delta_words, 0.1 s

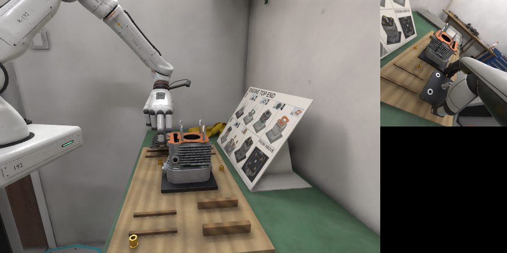R -96 261 755, 0 100 0, 3 0 -100, 101, tips 21 6 177, 34 128 179, 9 127 178, -14 61 79, -31 59 72. Base. Camera 1144, 0 28 96, 100 1 0

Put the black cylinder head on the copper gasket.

R up 11 tipaway 0 close 15t502533498i499484500m500482498r499501499l501499501
